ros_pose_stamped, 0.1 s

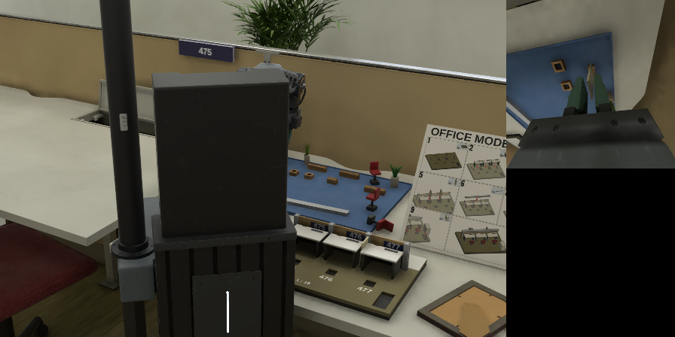R 640 -288 82, 9 10 -99, 76 -65 0, 15. Base. Camera -1267 136 812, 91 -16 -39, -17 -99 0
pose: {position: {x: 0.6402, y: -0.2880, z: 0.0820}, orientation: {x: -0.906, y: -0.418, z: -0.062, w: 0.029}}
gripper: {position: 0.0149}
base: {forward: 0.0000, left: 0.0000, turn_left: 0.000}

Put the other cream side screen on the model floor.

pose: {position: {x: 0.6401, y: -0.2882, z: 0.0808}, orientation: {x: -0.906, y: -0.418, z: -0.062, w: 0.030}}
gripper: {position: 0.0000}
base: {forward: 0.0000, left: -0.0001, turn_left: 0.000}
